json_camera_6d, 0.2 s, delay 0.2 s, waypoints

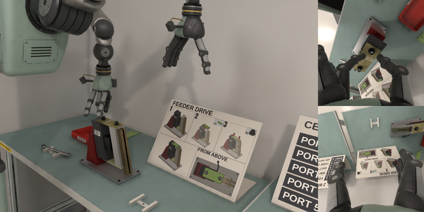R 88 -127 905, -6 96 28, -71 -24 66, 126, tips 0 -75 145, 23 74 147, 0 74 147, -23 74 147. L -223 17 1160, -6 96 28, 23 -26 94, 26, tips 0 23 145, 23 -103 129, 0 -20 146, -23 -100 132. Base. Camera 598, 6 -96 -28
{"right": {"position": [0.088, -0.127, 0.905], "rotation": [-0.700, 0.160, -0.696, -0.712, -0.237, 0.661], "gripper": 0.126, "thumb": [0.000, -0.075, 0.145], "index": [0.023, 0.074, 0.147], "middle": [0.000, 0.074, 0.147], "ring": [-0.023, 0.074, 0.147]}, "left": {"position": [-0.223, 0.017, 1.160], "rotation": [-0.971, -0.118, 0.209, 0.233, -0.263, 0.936], "gripper": 0.026, "thumb": [0.000, 0.023, 0.145], "index": [0.023, -0.103, 0.129], "middle": [0.000, -0.020, 0.146], "ring": [-0.023, -0.100, 0.132]}, "base": [0.000, 0.000, 0.000]}

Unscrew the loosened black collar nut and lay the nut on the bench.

{"right": {"position": [0.088, -0.127, 0.906], "rotation": [-0.700, 0.161, -0.696, -0.712, -0.236, 0.661], "gripper": 0.126, "thumb": [0.000, -0.075, 0.145], "index": [0.023, 0.074, 0.147], "middle": [0.000, 0.074, 0.147], "ring": [-0.023, 0.074, 0.147]}, "left": {"position": [-0.223, 0.019, 1.162], "rotation": [-0.969, -0.122, 0.213, 0.238, -0.259, 0.936], "gripper": 0.026, "thumb": [0.000, 0.022, 0.144], "index": [0.023, -0.102, 0.129], "middle": [0.000, -0.021, 0.147], "ring": [-0.023, -0.103, 0.128]}, "base": [0.000, 0.000, 0.000]}
